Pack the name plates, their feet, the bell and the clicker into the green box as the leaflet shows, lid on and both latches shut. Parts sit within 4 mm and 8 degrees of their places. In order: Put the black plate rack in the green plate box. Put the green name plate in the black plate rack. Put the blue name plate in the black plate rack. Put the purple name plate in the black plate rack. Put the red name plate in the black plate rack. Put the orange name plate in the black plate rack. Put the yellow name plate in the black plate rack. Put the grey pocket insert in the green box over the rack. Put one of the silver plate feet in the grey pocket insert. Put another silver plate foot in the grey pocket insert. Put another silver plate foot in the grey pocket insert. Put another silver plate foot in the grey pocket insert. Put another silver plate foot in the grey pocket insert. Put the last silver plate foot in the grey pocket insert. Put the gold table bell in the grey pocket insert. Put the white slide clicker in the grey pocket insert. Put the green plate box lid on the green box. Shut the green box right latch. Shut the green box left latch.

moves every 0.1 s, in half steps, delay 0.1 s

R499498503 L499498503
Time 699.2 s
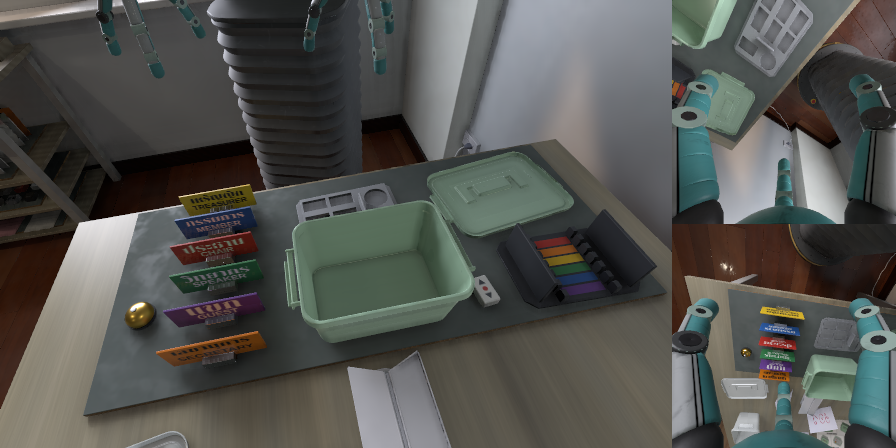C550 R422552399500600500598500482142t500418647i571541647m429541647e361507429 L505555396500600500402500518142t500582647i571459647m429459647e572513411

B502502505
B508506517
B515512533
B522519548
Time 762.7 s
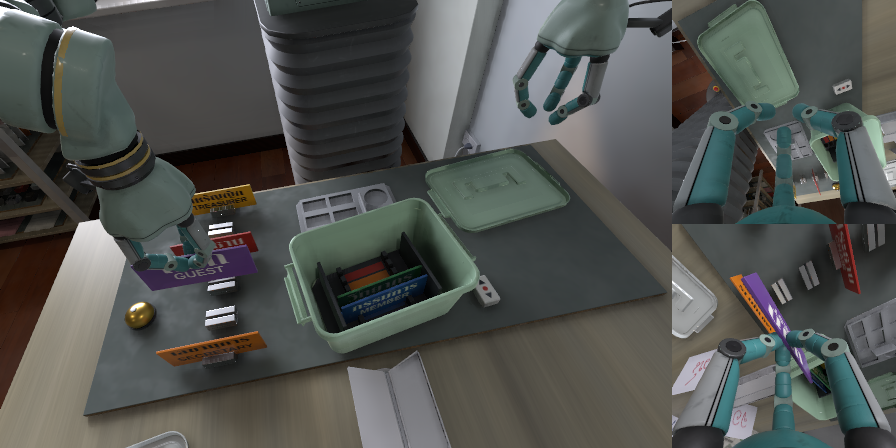C550 R449583316500600499575500567003t500491645i510506646m493503644e400523369 L574571368500600500536500407023t500520646i517490646m483490646e617530422

R627482496500490500500m503501499
R631494497500490500500t500503499i493496496m505499498
R633498497500490500500t500505498i491495495m507498497
R633498497500490500500i491494495
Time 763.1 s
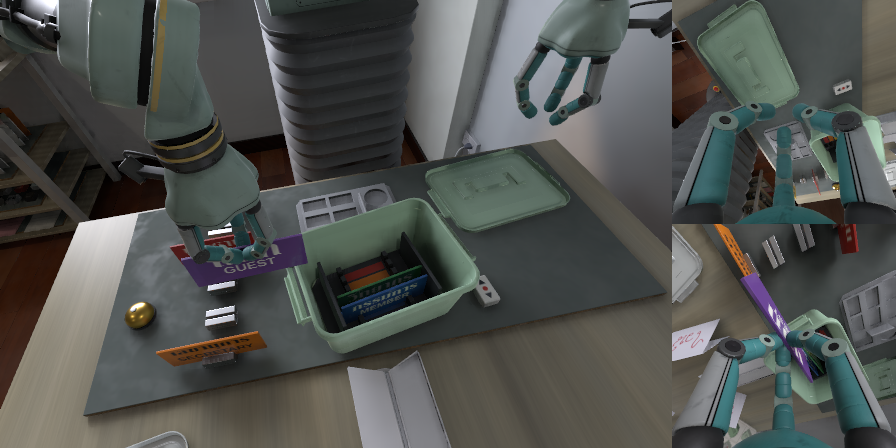C550 R468580315500600500571500571003t500491645i510506646m493503644e414520364 L574571368500600500536500407023t500520646i517490646m483490646e617530422

R634496498500490500500
R634496498500492500500i492495496m505499498
R633496497498490501500t500503499i493496496m504500498
R629500496497490499500t500502499i494496497m503500499
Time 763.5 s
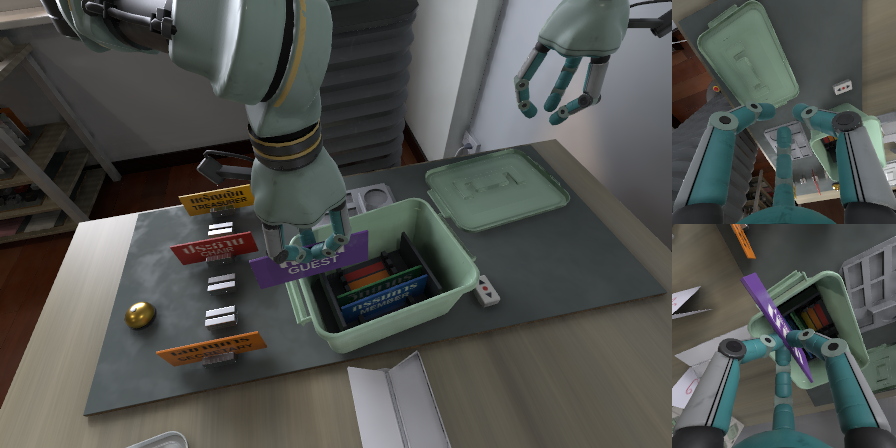C550 R490580314500600501567500574002t500491645i510505646m493503645e433520360 L574571368500600500536500407023t500520646i517490646m483490646e617530422

R622510496497490499500t500501499i495496497m503501499
R604530499499492498500t500501500i496497498m502501500
R580552500t500501500i497497498m501502500
R549568502t500501500
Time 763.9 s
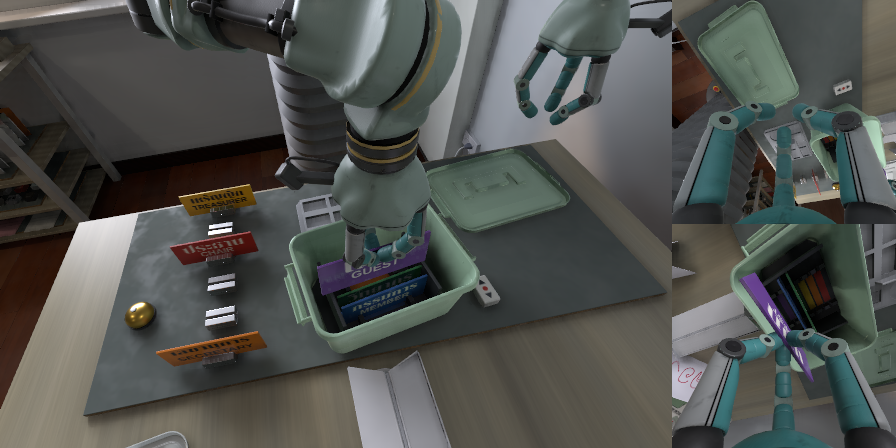C550 R509583314500600500563500577003t500491645i510505646m493503645e454521361 L574571368500600500536500407023t500520646i517490646m483490646e617530422

R521572502
R505566503t500499500i497498499m500502500
R499550503i498499499
R499532503
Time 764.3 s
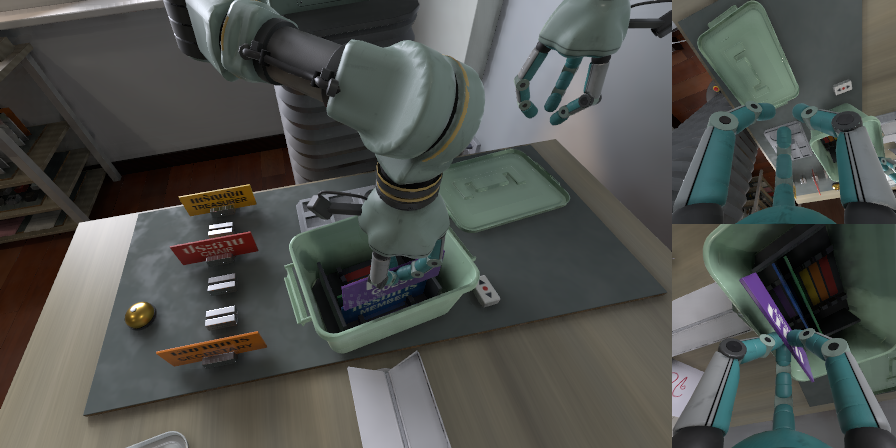C550 R514594314500600500563499578004t500490646i511506647m492504645e462528363 L574571368500600500536500407023t500520646i517490646m483490646e617530422

R497516503498500501500
Rt500501499i496498498m502500499
Rt500502499i494497497m503499499
hold
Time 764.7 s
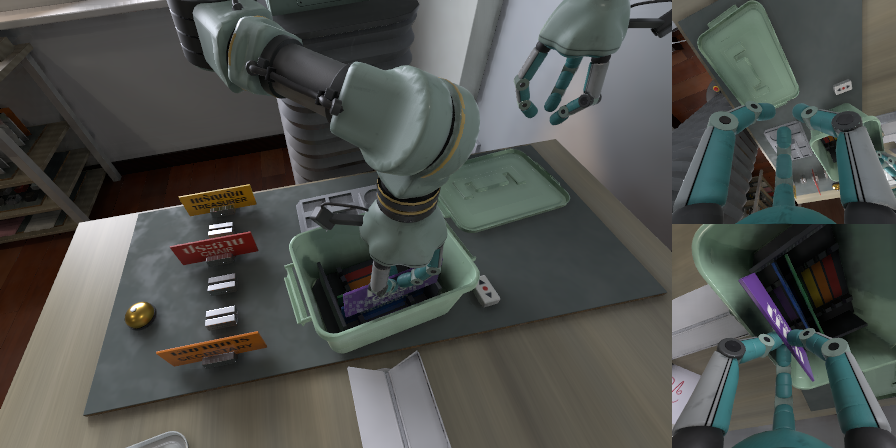C550 R514597313500600500563500578005t500490645i511506646m492504645e463531363 L574571368500600500536500407023t500520646i517490646m483490646e617530422

Rt500504499i492496496m505498498
Rm505498497
R497496505
R497498505499500498500t500501499i495497498m502500499
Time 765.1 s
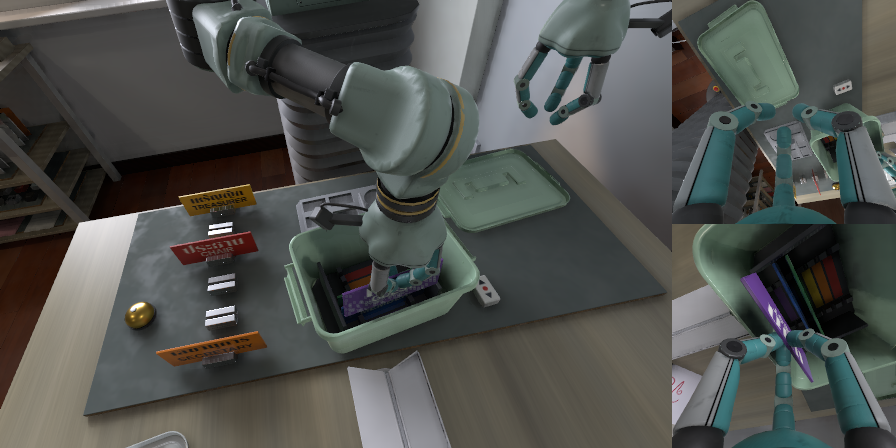C550 R514598313500600500563500578003t500491645i510506646m493503645e463531363 L574571368500600500536500407023t500520646i517490646m483490646e617530422

R497500509499500496500i497498498m501501500
R497504509498498494500t500499500i497498499m500501501
R495506512498498492500i498498499m500502501
R497514509m501501500
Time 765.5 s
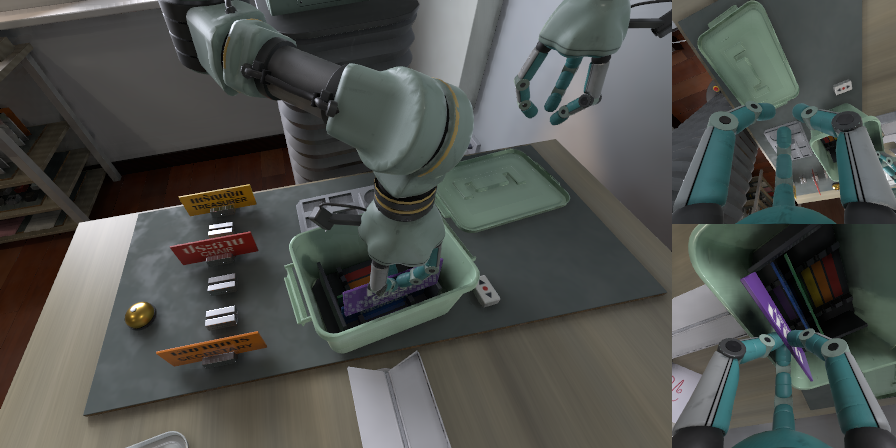C550 R514598314502600499562500578004t500490645i511506647m492504645e461532363 L574571368500600500536500407023t500520646i517490646m483490646e617530422

R496528508
R498540507m501501500
R498550507i498499499m500502500
R497550505t500499500
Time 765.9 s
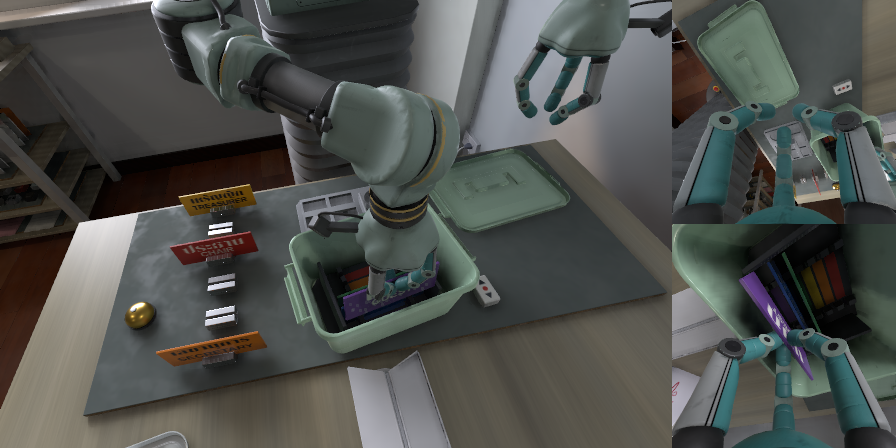C550 R514603315504600498562499579005t500490646i511506647m492504646e458534362 L574571368500600500536500407023t500520646i517490646m483490646e617530422

R497544505
R497534503
R495528504t500502500i495498498m503499499
R495522504t500504498i493496496m505497497
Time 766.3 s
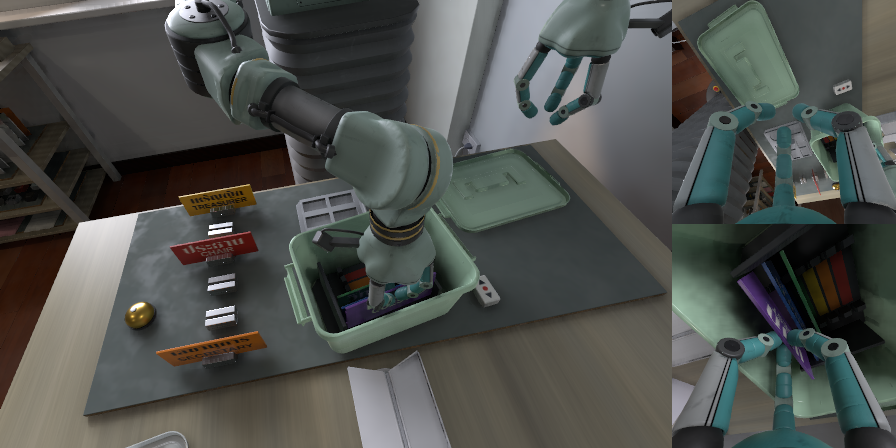C550 R514610315504600499562499579006t500489646i511506647m491505646e460539363 L574571368500600500536500407023t500520646i517490646m483490646e617530422

R497520503t500505498i492496496m506497497
R497514505t500503499i494497497m504498498
R497508505m503500499
Rt500501500i495497498m502501500
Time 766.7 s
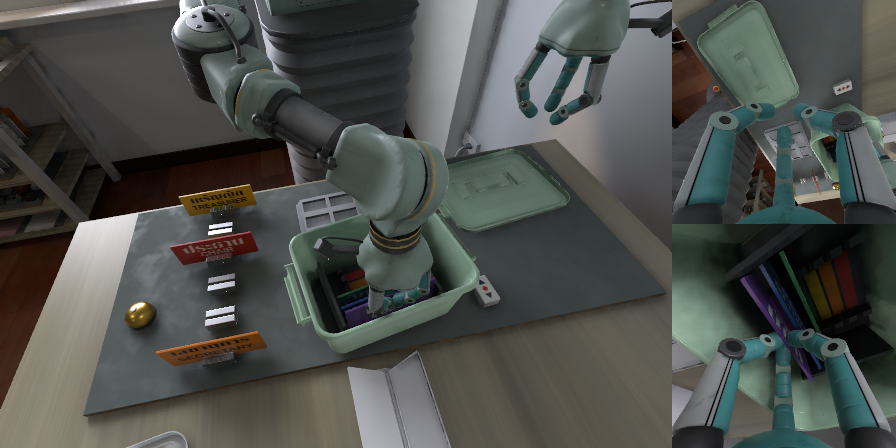C550 R514614315504600499562499579003t500491645i510506646m493503645e460542364 L574571368500600500536500407023t500520646i517490646m483490646e617530422

R497498503i496498498m501501500
Rt500499500i497498498
Ri498499499m500502500
Rm500501500
Rt500501500i499500500
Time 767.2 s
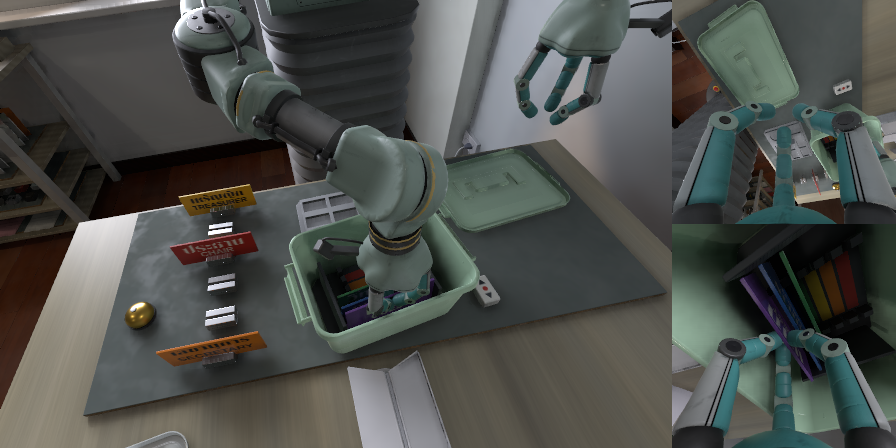C550 R514614315504600499562499579005t500490646i511506647m492503645e460542364 L574571368500600500536500407023t500520646i517490646m483490646e617530422

Rt500500501i501500500
Rt500498500i502501500m498501500
Rt500496500i503502500m497502500
Rt500495499i503502499m496502500
